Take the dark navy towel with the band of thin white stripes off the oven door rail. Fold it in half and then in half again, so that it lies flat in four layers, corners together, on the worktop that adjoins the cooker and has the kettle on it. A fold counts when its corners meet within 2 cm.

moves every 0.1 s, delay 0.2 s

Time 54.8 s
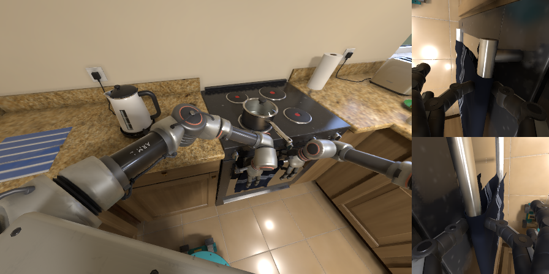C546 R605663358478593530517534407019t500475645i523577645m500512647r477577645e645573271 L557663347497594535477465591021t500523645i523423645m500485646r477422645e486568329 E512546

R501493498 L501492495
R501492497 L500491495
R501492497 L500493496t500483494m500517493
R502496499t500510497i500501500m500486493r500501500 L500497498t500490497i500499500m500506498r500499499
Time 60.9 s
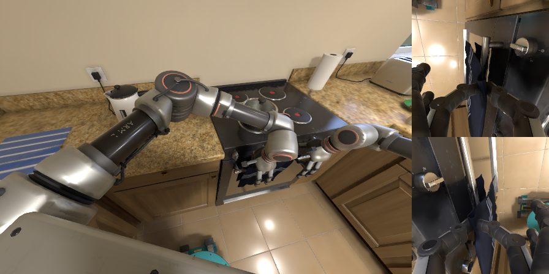C546 R607630344478593528514531406000t500483644i523577645m500500643r477577645e655558256 L556630334499595532480469593000t500513644i523423645m500496642r477422645e481547333 E512546

R491456471495504502500 L491457481496505501500
R484457474495506501500 L485458487496508502500
R477458477495509501500 L478459494497510502500e476473503
R470459479494511501500 L472460500497511503500
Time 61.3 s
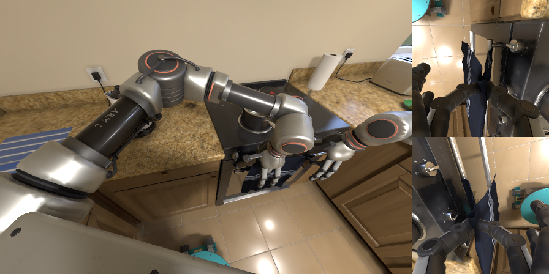C546 R604611331477594524507526404000t500483644i523577645m500500643r477577645e658552246 L553611324501596527487473595000t500513644i523422645m500496642r477422645e477536333 E512546

R466460481494512501500e496480511 L469460505497512503500
R464461483495512501500 L468461507498513503500
R463461483495512501500 L467462507498514504500
R463461482494512501500 L467461507498514504500
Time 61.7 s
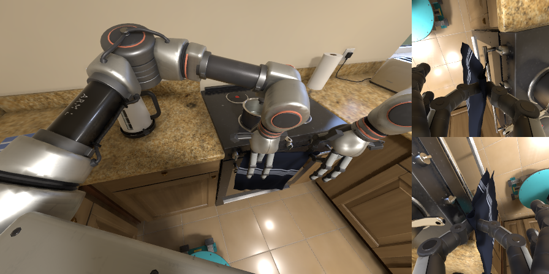C546 R591593322480596521490520403000t500483644i523577645m500500643r477577645e658544246 L541593325503597524505476597000t500513644i523422645m500496642r477422645e463524335 E512546

R463461483494513501500 L468462508498514504500
R461464485495513501500 L467464509498514504500
R459467488495512502500 L465467510498513504500
R455472493495512502500e476469532 L464473513498512505500
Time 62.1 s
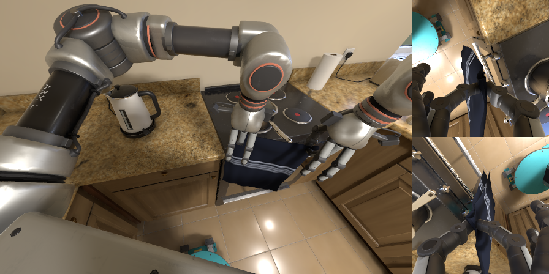C546 R575576314483597518471513405000t500483644i523577645m500500643r477577645e653535255 L527576327503598521527479594000t500513644i523422645m500496642r477422645e446518335 E512546

R452478498495512503500e471469534 L464479517499512505500
R449484502495511503500 L463484521500512505500
R447487505496511504500 L461487522500512505500
R446488506497511504500 L461489522500512505500
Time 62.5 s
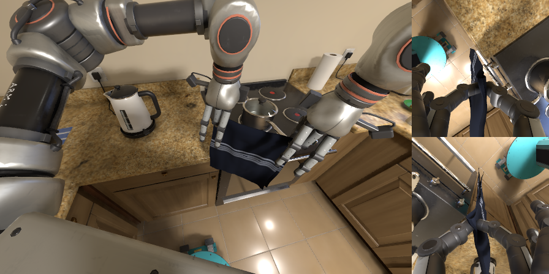C546 R558566311483597515455506411000t500483644i523577645m500500643r477577645e643522269 L513566332501598518543483589000t500513644i523422645m500496642r477422645e431515334 E512546

R446489506497511504500 L461489521500512505500
R446489506497512505500e458479526 L461489521500512505500
R447489507497512505500e457480522 L462489522501512505500
R447489507496511504500 L462490522501512505500e470495486
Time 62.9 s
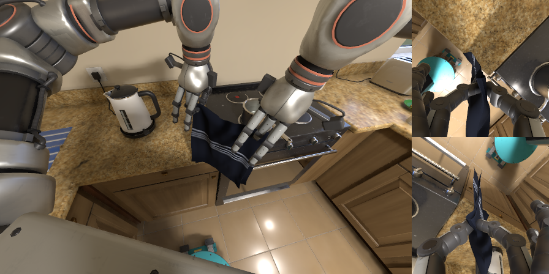C546 R531560313481597512439498421000t500483644i523577645m500500643r477577645e625512284 L494560343497598518562488577000t500513644i523422645m500496643r477422645e415517332 E512546

R446489507497511504500 L462490522500512505500e470492483
R446489507497511505500 L461488521500512504500e473497485
R446489506497511505500 L461488521501512504500m500514494e475501487
R446489507497511504500 L462489522501511505500e477495485
